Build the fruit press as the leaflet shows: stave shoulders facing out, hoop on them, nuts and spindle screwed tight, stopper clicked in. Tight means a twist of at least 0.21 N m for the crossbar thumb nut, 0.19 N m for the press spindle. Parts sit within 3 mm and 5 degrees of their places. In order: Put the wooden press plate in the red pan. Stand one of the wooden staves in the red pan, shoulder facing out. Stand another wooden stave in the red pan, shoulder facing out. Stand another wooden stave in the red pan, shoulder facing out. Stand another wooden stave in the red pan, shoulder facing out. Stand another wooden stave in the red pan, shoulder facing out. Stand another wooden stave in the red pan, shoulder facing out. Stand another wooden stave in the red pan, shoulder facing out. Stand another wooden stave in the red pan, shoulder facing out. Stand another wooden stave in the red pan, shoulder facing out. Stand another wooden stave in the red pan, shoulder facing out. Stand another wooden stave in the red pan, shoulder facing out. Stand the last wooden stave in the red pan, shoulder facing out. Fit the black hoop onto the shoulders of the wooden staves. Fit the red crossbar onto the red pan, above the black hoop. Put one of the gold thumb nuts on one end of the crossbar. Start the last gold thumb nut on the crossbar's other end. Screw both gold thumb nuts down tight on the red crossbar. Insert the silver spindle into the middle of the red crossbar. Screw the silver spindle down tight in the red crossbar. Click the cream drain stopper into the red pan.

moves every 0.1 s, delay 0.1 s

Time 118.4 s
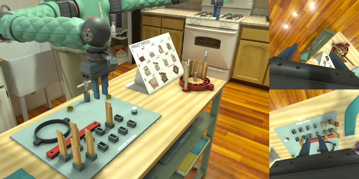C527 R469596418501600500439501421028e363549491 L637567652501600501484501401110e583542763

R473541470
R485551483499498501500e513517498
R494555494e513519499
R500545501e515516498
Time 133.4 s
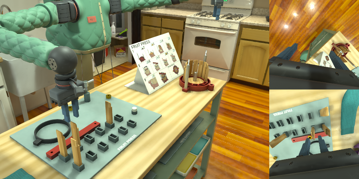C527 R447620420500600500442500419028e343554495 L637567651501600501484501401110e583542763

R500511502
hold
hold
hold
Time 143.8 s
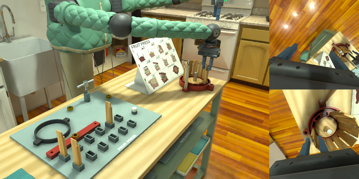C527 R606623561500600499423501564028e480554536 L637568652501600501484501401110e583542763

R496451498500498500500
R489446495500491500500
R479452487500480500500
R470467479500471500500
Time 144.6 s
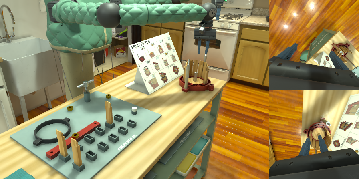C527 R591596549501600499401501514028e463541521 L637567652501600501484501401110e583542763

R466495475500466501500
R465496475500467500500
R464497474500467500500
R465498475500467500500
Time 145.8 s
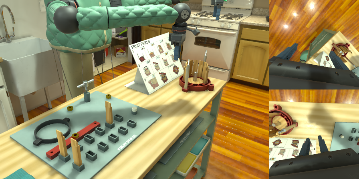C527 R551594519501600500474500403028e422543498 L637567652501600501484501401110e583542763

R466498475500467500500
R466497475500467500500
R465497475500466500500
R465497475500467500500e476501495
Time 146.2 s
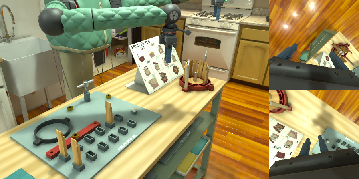C527 R537594510501600500522500402028e408544494 L637568652501600501484501401110e583542763

R466498475500467500500
R466498475500467500500
R467498476500467500500
R466498475500467501500
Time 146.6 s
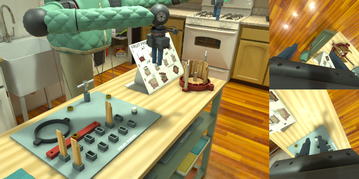C527 R523593500501600501564500423028e394545492 L637567652501600501484501401110e583543763

R466498474500466501500
R467498475500467500500
R467499475500466500500e477502499
R467498476500467500500
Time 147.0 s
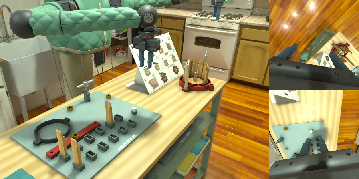C527 R509593489500600501593500462028e381546491 L637568652501600501484501401110e583542763

R467498475500467500500
R465500474500466500500
R466499475500466500500
R467500476500467500500
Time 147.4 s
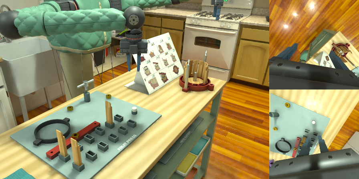C527 R495593478500600501600500509028e368547491 L637567652501600501484501401110e583542763

R466503475500467500500
R465506475500466500500e482504502
R466510476500466500500e481502503
R468517477500468500500e483505503
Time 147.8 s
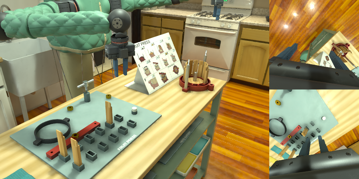C527 R482595467500600501584500554028e357548492 L637567652501600501484501401110e583542763

R471531480500472500500
R480542485499478500500
R489551492
R496551498500496500500
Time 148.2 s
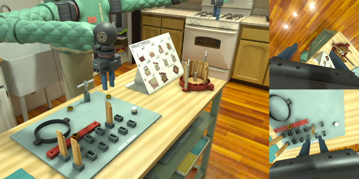C527 R472610458500600501559500581028e350553494 L637567652501600501484501401110e583543763

R499538501
R499523502
R499510502
hold
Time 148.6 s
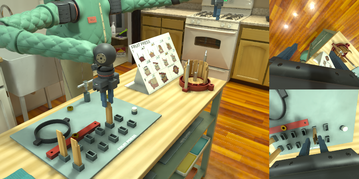C527 R471625458499600501558500581028e350557494 L637567651501600501484501401110e583543763

hold
hold
R500499501
hold
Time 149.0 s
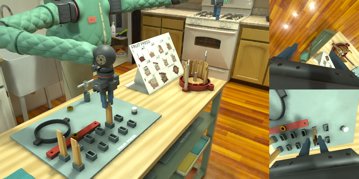C527 R471625458499600501558500581028e350557494 L637567652501600501484501401110e583543763

R501499502
R501499502
hold
hold
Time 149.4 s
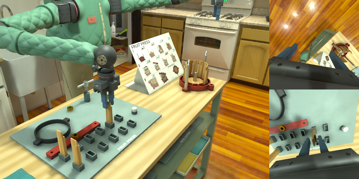C527 R471625458499600501558500581028e351557494 L637567652501600501484501401110e583543763

R499498501500500500472
hold
hold
hold
hold
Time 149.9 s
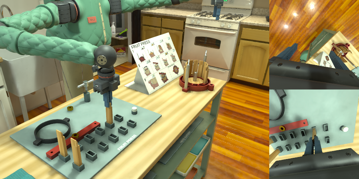C527 R471625458499600501558500581005e351557494 L637567652501600501484501401110e583543763

R499488501
R499475501e508491498
R500457501
R501445502499501500500
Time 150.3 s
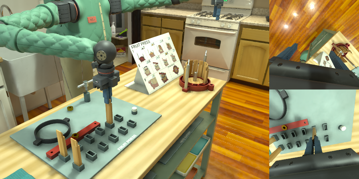C527 R471616458500600501558500581005e350554494 L637567652501600501484501401110e583542763

R510441510500505500500
R522445519500511501500
R535456528500517501500
R544464534500521500500e546488493
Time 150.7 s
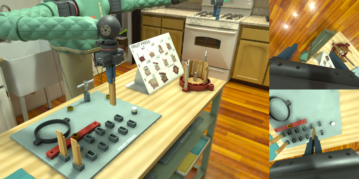C527 R480594465499600500569500572005e357548492 L637567652501600501484501401110e583542763

R547474537500522500500e549489494
R548477539500523500500e550488496
R548481540500524500500
R548482539500525499500
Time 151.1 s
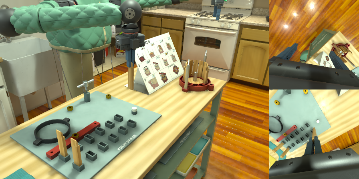C527 R500585481499600501589501545005e375543491 L637568652501600501484501401110e583542763

R549483539500525499500
R550484540500525499500e558490504
R550483540500525500500
R549483538500524500500
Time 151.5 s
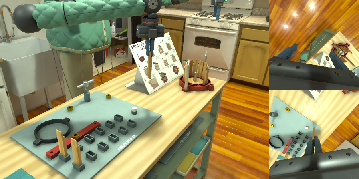C527 R521579498499600501599501511005e396539492 L637568652501600501484501401110e583543763

R550484539500524499500
R549485538500525499500
R548485538500525499500
R548484539500524500500e560490520
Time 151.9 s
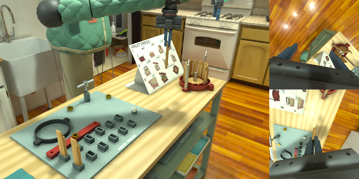C527 R543573515500600501597500475005e418535498 L637568652501600501484501401110e583542763

R549483540500525500500e562487524
R549483539500525499500
R548484538500524499500
R548485539500524499500
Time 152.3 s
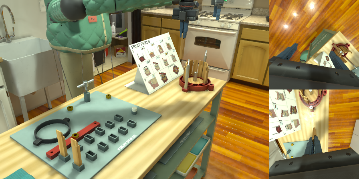C527 R564567532500600501582501443005e440529508 L637568652501600501484501401110e583542763

R547486539499525499500
R547488540499525499500
R549492541500525500500
R548499540500524500500
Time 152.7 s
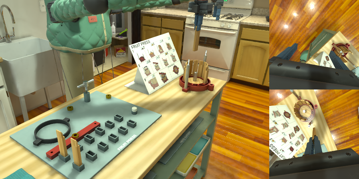C527 R586562548500600501557501418005e461525522 L637568652501600501484501401110e583542763

R540516534500521499500
R530534525499516499500
R516551513500510499500e524527517
R504561505
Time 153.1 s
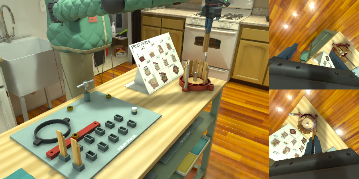C527 R600575560500600500535500406005e474530532 L637568652501600500484501401110e583542763

R498565499
R497564499
R498561500
R499558500
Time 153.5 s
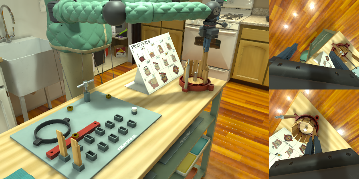C527 R600602560501600501535500406005e474543530 L637567652501600501484501401110e583542763

R499548500
R498532500
R497517500
hold
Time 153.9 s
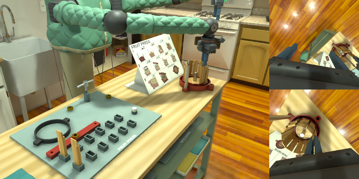C527 R600618560501600501535500406005e475551530 L637568652501600501484501401110e583542763

hold
hold
R499498500
hold
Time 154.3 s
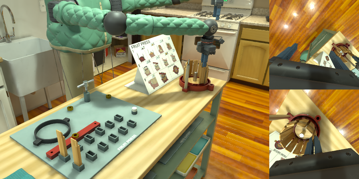C527 R600618560501600501535500406005e475551530 L637567652501600501484501401110e583542763

hold
R497497499
hold
hold
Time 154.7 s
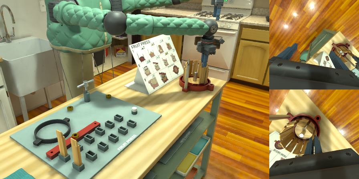C527 R600618559501600500535500406005e474551530 L637568652501600501484501401110e583542763

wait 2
R499499500
R499499499
R499500499
R498502499
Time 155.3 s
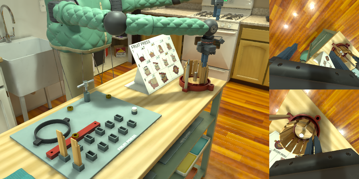C527 R600618559501600501535500406005e475551530 L637568652501600501484501401110e583542763

R498504500
R498504500
R499504500499500500500
R499504500
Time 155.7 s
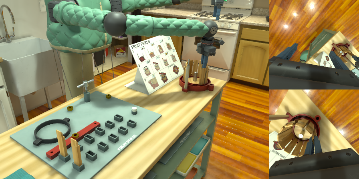C527 R600620559501600500535500406005e475552530 L637568652501600501484501401110e583542763

R498504500
R498503500
R498503500
R498504500
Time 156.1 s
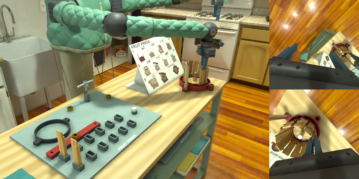C527 R600622559501600500535499406005e475553530 L637568652501600501484501401110e583542763

R498504500
R498504499
R498503499
hold
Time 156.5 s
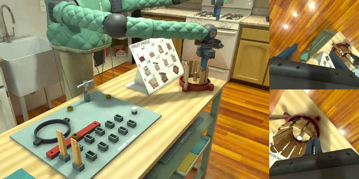C527 R600625559501600500535500406005e475555530 L637568652501600501484501401110e583542763

hold
R498500500500500500523
hold
hold
hold
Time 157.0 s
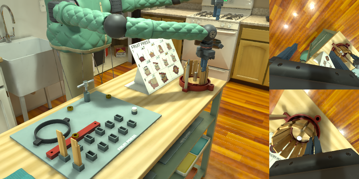C527 R600625559501600500535500406015e475555530 L637568652501600501484501401110e583542763

R499498500
hold
R498492500
R498481500
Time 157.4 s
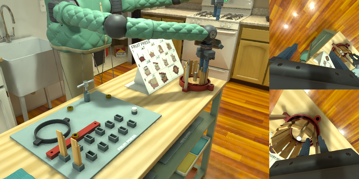C527 R600625559501600500535500406028e475555530 L637568652501600501484501401110e583542763

R498466499
R496452498
R490446492500502500500
R478451479500504500500
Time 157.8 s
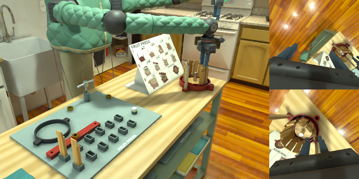C527 R599610558501600500535499406028e473546528 L637568652501600501484501401110e583542763

R466462466500506500500
R458475456500508500500
R456485453500508500500
R456493453501508500500
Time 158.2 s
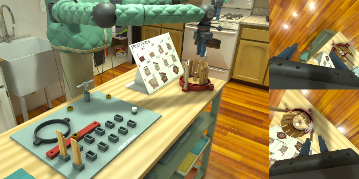C527 R586597544502600499526499403028e457540516 L637567652501600501484501401110e583542763

R456495452501508501500e465500478
R455496453500508501500
R455496456500508500500
R453497453500509500500
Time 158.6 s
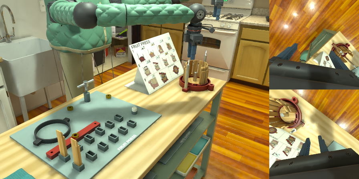C527 R569595524501600500515499401028e438539505 L637568652501600501484501401110e583542763

R454497453500509500500
R454498453500508501500
R454498453500508501500
R455498453500508500500
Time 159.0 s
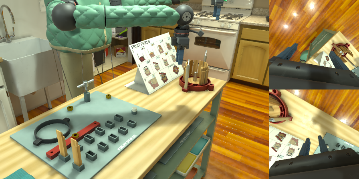C527 R550595504501600500502500400028e419540497 L637567652501600501484501401110e583542763

R455498452500509500500e467503491
R455497452500509500500e468500493
R456497454500508500500
R454498452500508500500
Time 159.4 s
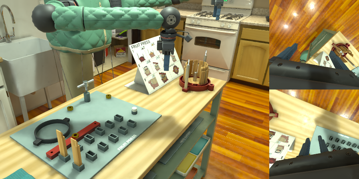C527 R533594484501600500490500401028e401540493 L637568652501600501484501401110e583542763

R455498453500508500500
R454498453500508500500
R454498454500508500500
R454498455500508500500e478501499
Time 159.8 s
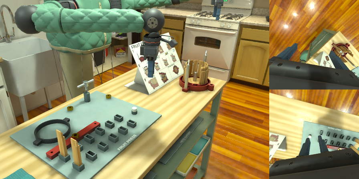C527 R515594464501600500479500402028e386542491 L637567652501600501484501401110e583542763

R454498453500509500500
R455497453500509500500
R455497453500508501500
R455497454499508501500
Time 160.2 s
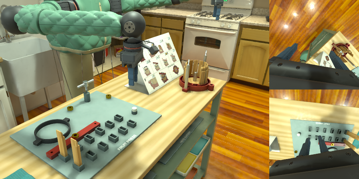C527 R496593445501600500467501406028e375542491 L637567652501600501484501401110e583542763

R454497453499508500500
R455498454500508500500
R457498455500508500500e499502500
R456500453499509500500e501500500
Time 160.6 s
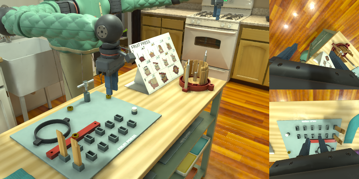C527 R478593424501600500456501410028e367543491 L637567652501600501484501401110e583542763

R457503454499508500500
R457509456500508500500
R460518460500508500500
R468534469499506500500
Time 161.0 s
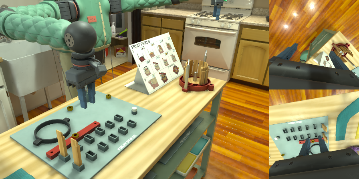C527 R461596405501600500446501416028e365545491 L637567652501600501484501401110e583542763

R478547480499504501500
R488553490
R496550498
R499537502
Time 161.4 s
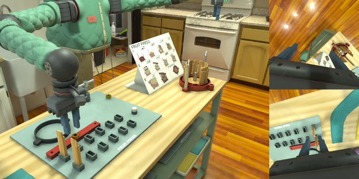C527 R453616396500600500441500419028e366553491 L637567651501600501484501401110e583542763

R499522502e513509500
R499508502
R500499502
hold
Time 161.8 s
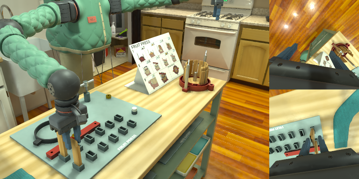C527 R453625396500600500441500419028e366554491 L637567652501600501484501401110e583542763

hold
hold
hold
R501497502
R501497503
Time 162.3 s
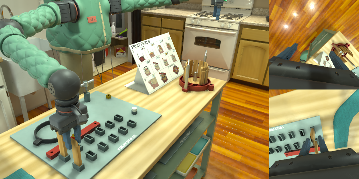C527 R453625397500600500441500419028e367555491 L637567651501600501484501401110e583542763

hold
hold
hold
R499498501500500500472
hold
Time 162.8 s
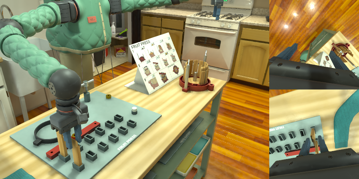C527 R453625397500600500442500419024e367555491 L637567652501600501484501401110e583542763

hold
hold
R500493502
R500481502
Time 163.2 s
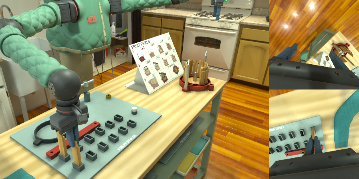C527 R453625397500600500442500419005e367554491 L637567652501600501484501401110e583542763

R500465502
R500449502
R504441507500497500500
R514440517500490500500
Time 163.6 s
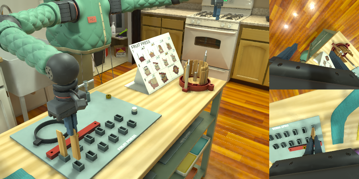C527 R454607397501600500443500418005e365548491 L637567652501600501484501401110e583542763

R524449529500482500500
R533461539500476500500e513486499
R538471544500473500500e515489499
R541478547500471500500e519492498
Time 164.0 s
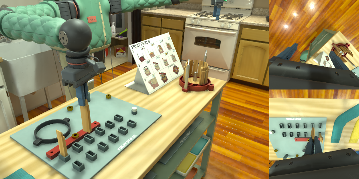C527 R466590412501600499471499404005e365542492 L637567652501600501484501401110e583542763

R541484548501470500500e522495498
R541486549501469500500
R542488550501469500500
R543488550500468500500
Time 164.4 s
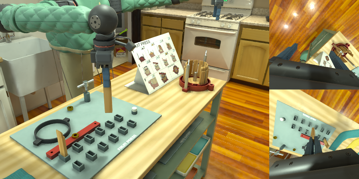C527 R483585432501600500514500401005e369540492 L637567652501600501484501401110e583542763

R543488550500468500500
R541487549501469500500
R541487549501469500500e536494500
R541488547500470500500e537493501
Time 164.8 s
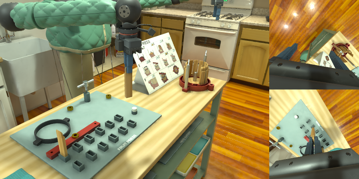C527 R499580453500600500556500417005e378538491 L637567652501600501484501401110e583542763

R543487549500469499500e542494501
R541488548501470500500e541496503
R542488549501469500500
R540488547500469500500
